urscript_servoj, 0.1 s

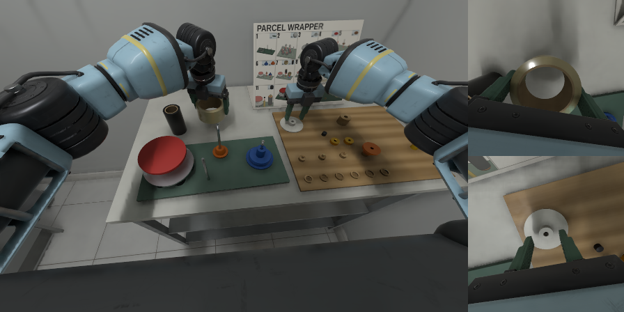R joints 116 32 -84 62 -96 91 -150, 651 -272 50, 0 0 -100, 1 -100 0, 46. L joints 120 5 -85 51 -98 85 -154, 674 37 90, 15 -6 -99, -34 -94 0, 101. Torso joints 353. Base. Head -5 54. Camera 205 -6 443, 58 -5 -81, -8 -100 0
servoj([2.0161, 0.5519, -1.4701, 1.0879, -1.6677, 1.5816, -2.6167]) # right
rq_move(148) # right
servoj([2.0956, 0.0798, -1.4898, 0.8871, -1.7056, 1.4760, -2.6817]) # left
rq_move(21) # left
set_torso([0.353])
set_base([0.000, 0.000, 0.0000])
set_head([-0.0804, 0.9492])

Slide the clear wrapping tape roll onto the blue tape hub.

servoj([2.0159, 0.5526, -1.4700, 1.0890, -1.6677, 1.5815, -2.6162]) # right
servoj([2.1489, 0.0554, -1.4682, 0.8784, -1.6763, 1.5356, -2.6763]) # left
rq_move(42) # left
